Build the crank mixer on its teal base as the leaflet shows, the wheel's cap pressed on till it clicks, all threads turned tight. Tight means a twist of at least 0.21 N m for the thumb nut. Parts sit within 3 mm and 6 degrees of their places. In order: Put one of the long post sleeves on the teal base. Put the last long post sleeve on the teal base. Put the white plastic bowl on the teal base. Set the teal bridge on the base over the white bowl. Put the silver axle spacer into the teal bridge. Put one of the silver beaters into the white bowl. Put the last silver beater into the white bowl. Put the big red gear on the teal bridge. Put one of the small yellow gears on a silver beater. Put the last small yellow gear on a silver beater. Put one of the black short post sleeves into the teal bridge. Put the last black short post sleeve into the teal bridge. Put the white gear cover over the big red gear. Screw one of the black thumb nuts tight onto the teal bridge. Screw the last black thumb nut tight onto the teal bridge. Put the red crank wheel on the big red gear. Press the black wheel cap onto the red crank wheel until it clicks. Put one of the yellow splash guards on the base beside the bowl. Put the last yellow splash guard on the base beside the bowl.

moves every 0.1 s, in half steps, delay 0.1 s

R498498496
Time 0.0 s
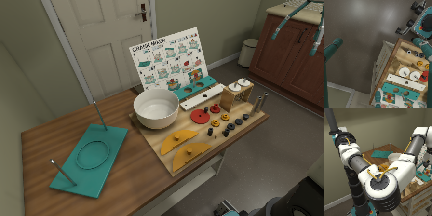C544 R639581422500600500408500460175t500404700i583548700m417548700e703524359

hold
R496500500502502500500
R492504504504504500500
R488510510508506500500
R482514516510508502500
R477520523514510502500
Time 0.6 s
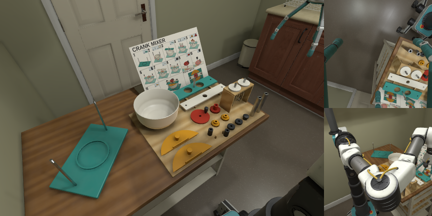C544 R638582423500600502408501462175t500404700i583548700m417548700e703525360

R469524529516512504500
R461530533520512506500
R455532537522514507500
R447534539526514511500
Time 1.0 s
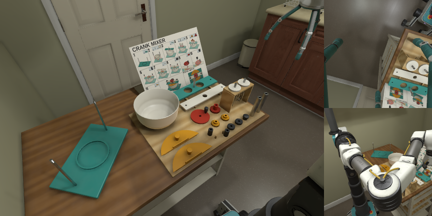C544 R634586429499599510405502468175t500404700i583548700m417548700e702526361

R439536539528514515500
R431534540530514519500
R427530538531514525500
R427520534531512529500
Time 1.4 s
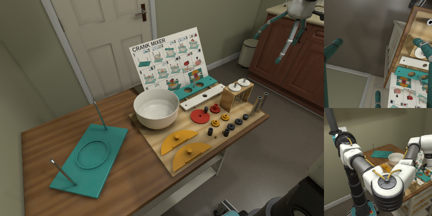C544 R624592437493597525403500476175t500404700i583548700m417548700e701528363

R431506530531512535500
R439490523531510541500
R448474519529510545500
R460460513527508549500
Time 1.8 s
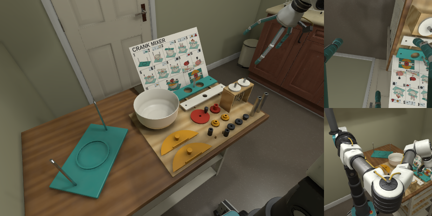C544 R610593445477587544403483482175t500404700i583548700m417548700e703530360

R466444507525506551500
R470434497523502553500
R470424483521496554500
R469418467519492554500
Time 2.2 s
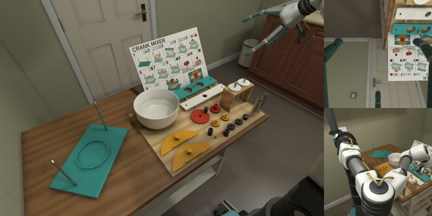C544 R604585448459572556409462482175t500404700i583548700m417548700e707528353

R467414449517486554500
R464412431513480554500
R462412411509472554500
R458412397511464548500
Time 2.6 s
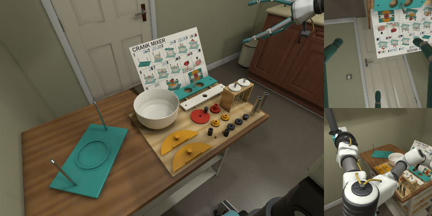C544 R597570442437550559426439472175t500404700i583548700m417548700e713523341

R445416389523450535500
R429428392548432519500e504490486
R412448400580414504500e491506532
R402476408610404493500e476530571
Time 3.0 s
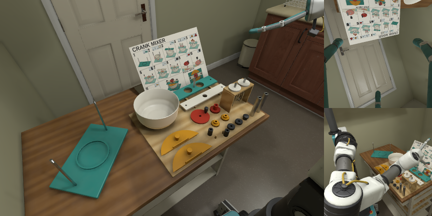C544 R588554424415527545450430448175t500404700i583548700m417548700e716519332

R406506412626402491500
R416530412634404495500
R432552404632404503500
R445574389628398509500
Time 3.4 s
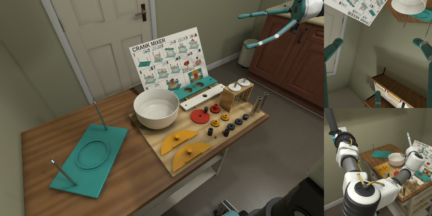C544 R570553405401515501498495400175t500404700i583548700m417548700e709528350

R463588371610394509500
R483586360570400492500
R503566372527422467500
R518544396497452446500
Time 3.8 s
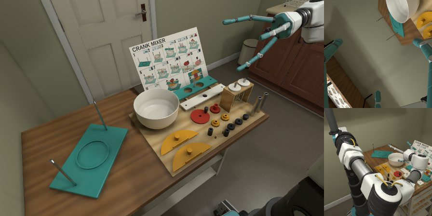C544 R564566385410522461545547424175t500404700i583548700m417548700e701536361

R526530421484478434500
R531526439482492430500
R533528455486502428500
R535530469490508428500
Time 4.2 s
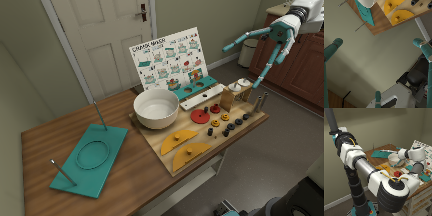C544 R569574368432545443571524434175t500404700i583548700m417548700e697536367

R536530479494516428500
R538530489500520430500
R538530499504526434500
R540528511509530438500
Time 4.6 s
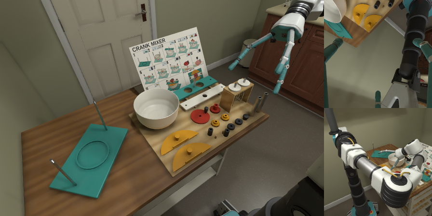C544 R576581364450566444569491429175t500404700i583548700m417548700e694533370

R538524517511534442500
R539520523515536444500
R537516529517538448500
R535512533519540452500
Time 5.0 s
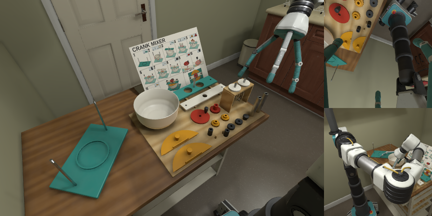C544 R585588369469585457545473415175t500404700i583548700m417548700e692529373

R535510537521542457500
R533506537521542463500
R529502537521540467500
R525498537521538471500
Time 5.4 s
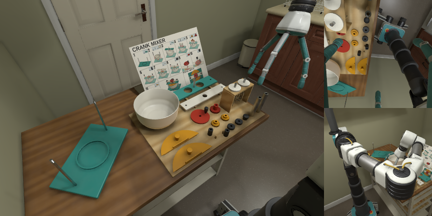C544 R592590376482595473517476405175t500404700i583548700m417548700e690527374

R523496537521536473500
R521494536521534477500
R521492532520532482500
R519492528518528486500
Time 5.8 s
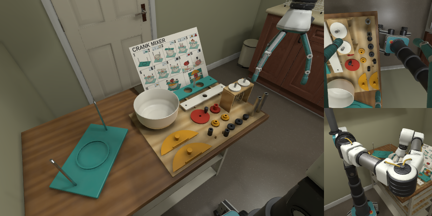C544 R597590384492599487494486401175t500404700i583548700m417548700e689525376

R515492524516526488500
R511492522514522490500
R508492518512518492500
R506492512510512494500
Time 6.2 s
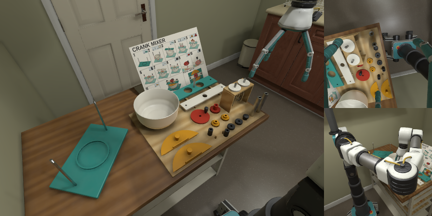C544 R600590388497600495480495402175t500404700i583548700m417548700e688524376

R504494506508508496500
R502496502
R500496500502502500500
hold
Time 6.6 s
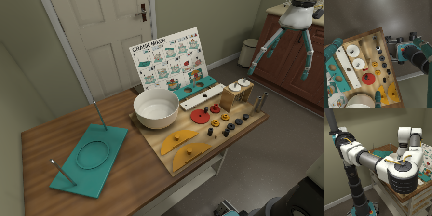C544 R602589391500600500474500403175t500404700i583548700m417548700e688523377

hold
R498498496
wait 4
R498496494
hold
R498496494
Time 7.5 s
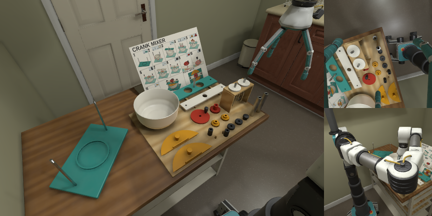C544 R601589391500600500474500404175t500404700i583548700m417548700e688523376

hold
hold
R498504496500496500500t500504500i496498500m504498500
R498512496500490500500t500510500i491495500m509495500
R498520496500486500500t500512500i490494500m510494500e508502492
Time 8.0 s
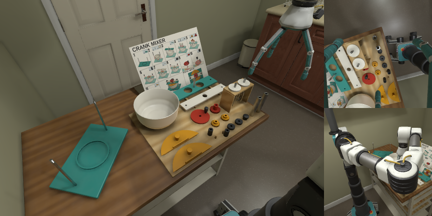C544 R601589391500600500475500403174t500406700i581547700m419547700e688523377

R498526496500486500500t500511500i490494500m510494500e506504494
R498530496502486500500t500511500i490494500m510494500e508506494
R500538496502486500500t500511500i490495500m510495500e508510494
R500552496500486500500t500511500i490495500m510495500
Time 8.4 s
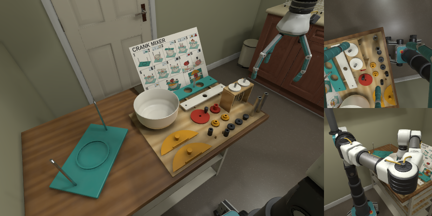C544 R601595390500600500484500401138t500424700i565538700m435538700e688524376

R500568496500486500500t500511500i490494500m510494500
R498592496t500511500i491494500m509494500
R500610496t500511500i490494500m509494500
R500604496500498500500t500511500i490494500m510494500
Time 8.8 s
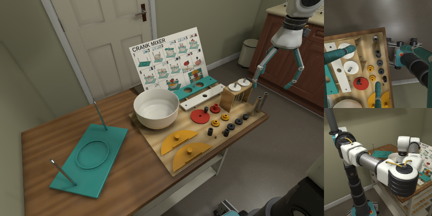C544 R601606390500600500490500401114t500437700i555532700m445532700e688527376

R500584496t500511500i490494500m510494500
R500550498502498500500t500511500i490494500m510494500
Rt500512500i490494500m510494500
Rt500512500i490494500m510494500
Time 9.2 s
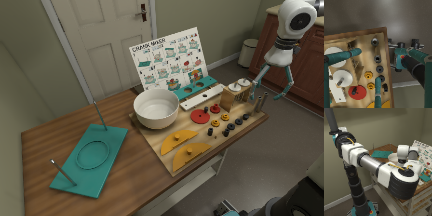C544 R602620390500600500491500400081t500453700i541523700m459523700e687532377

Rt500512500i490494500m511494500
R498498496t500512500i489494500m511494500
Rt500512500i489494500m511494500
Rt500512500i489494500m511494500
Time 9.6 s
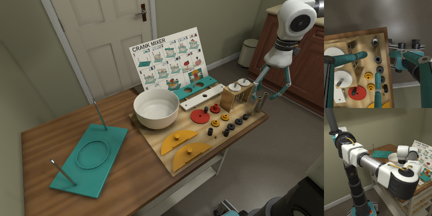C544 R601620390500600500491500400051t500469700i528516700m472516700e687532377

Rt500506498i493496498m507496498
Rt500519494i477487492m523487492
Rt500501500i498499500m502499500
Rt500511498i487492496m513492496
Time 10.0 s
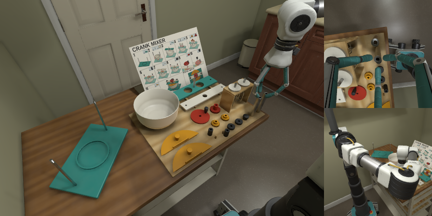C544 R601620390500600500491500400016t500484696i512507696m488507696e687532377

Rt500492503i510506504m490506504
hold
hold
R498514498t500498501
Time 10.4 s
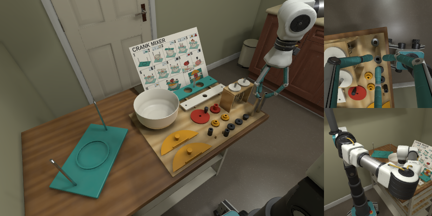C544 R601620390500600500491500400031t500478699i519511699m481511699e687532377

R498534498
R500558498e498514500
R500572498e494518502
R498570496e494520502
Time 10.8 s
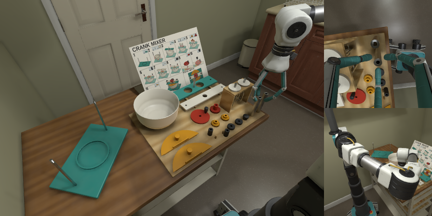C544 R601628391500600500491500400032t500477700i519511699m481511699e686534378

R498560496t500503500i498499500m502499500e498520500
R498536496t500508500i494496500m506496500e502512498
R500518496t500502500i498499500m501499500e506504496
Rt500506498i493496498m507496498
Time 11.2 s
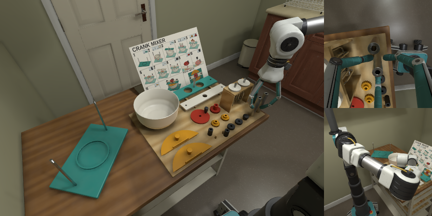C544 R601636390500600500491500400024t500483700i516509699m484509699e685537378

R498500498t500504500i498499500m502499500
Ri497498501m503498501
Rt500498501i502501501m498501501
Rt500501499i495497498m504498499
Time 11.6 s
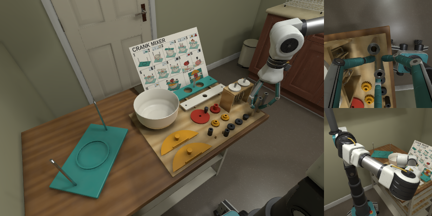C544 R601637390500600500491500400018t500486700i514508700m486508700e685537379

Rt500506497i491495496m509495496
Rt500512496i485492495m515492495
hold
Ri487492495
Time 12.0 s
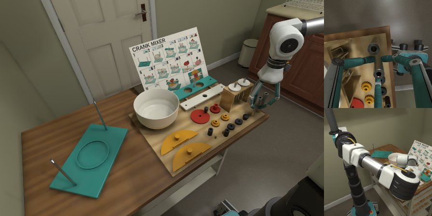C544 R601637390500600500491500400014t500487698i512507699m488507698e685537379

Ri486491495
R500486498
R500466498
R498438498
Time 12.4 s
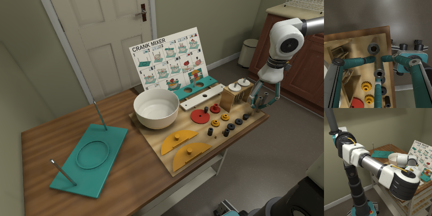C544 R601635390500600500491500400014t500487698i512507699m488507699e685536378

R498412496
R498406496
R500416496
R500440496
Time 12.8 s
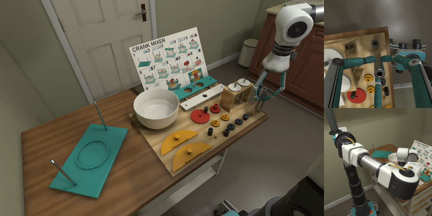C544 R601623390500600500491500400014t500487698i512507699m488507699e687533377

hold
hold
hold
hold
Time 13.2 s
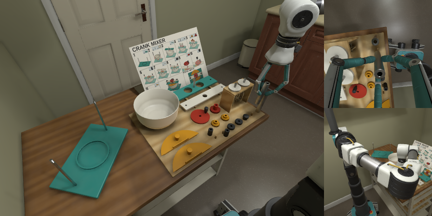C544 R601617390500600500491500400014t500487698i512507699m488507699e687531377

hold
B500502506
B499505518
B497508531
B496511543
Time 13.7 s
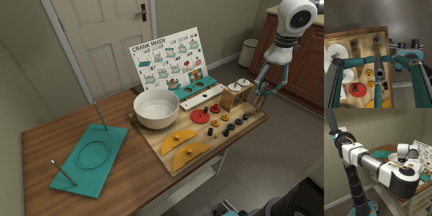C544 R599618390500600500493500400014t500487698i512507699m488507699e685531379

B496515554
B495517564
B494519571
R498496496t500509498i485491494m513494495 B494520576
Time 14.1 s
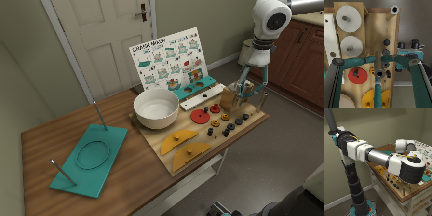C544 R574618387500600500510500401014t500487698i512507699m488507699e656531392

B494520579
B493520581
B493520580
B494520575
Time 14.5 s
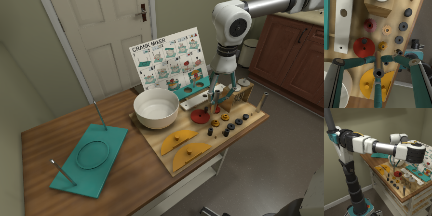C544 R543617377500600500533500406014t500487699i512507699m488507699e623531401

B494518569
B495516561
B496514552
B497511541
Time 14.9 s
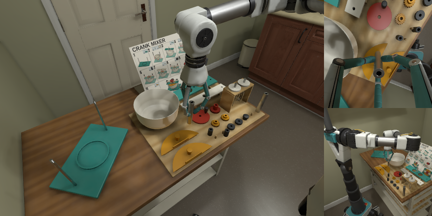C544 R522617364500600500549500413014t500487699i512507699m488507699e601531402

B498507528
B499504515
hold
hold
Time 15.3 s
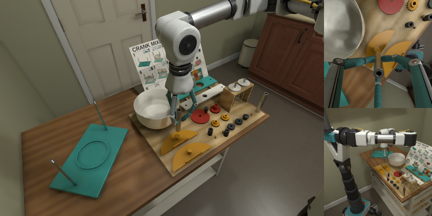C544 R512617356500600500556500417014t500487699i512507699m488507699e587531401

hold
hold
hold
R494472496m513495495
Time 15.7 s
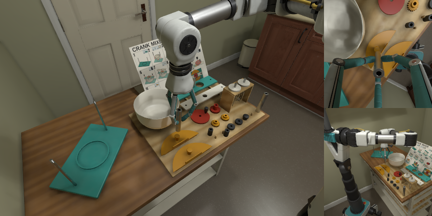C544 R512617357500600500556500417014t500487699i512507699m489507699e587531401

R484448500500502500500
R452430507500506500500
R420430514500512500500
R390436521500514500500
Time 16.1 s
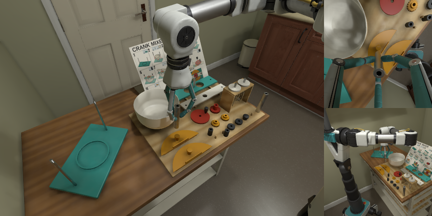C544 R508610358500600500555500416014t500487699i512507699m489507699e582529401

R377444525500516500500
R373446527500516500500
R371446527502518500500e404478484
R371446527502518500500
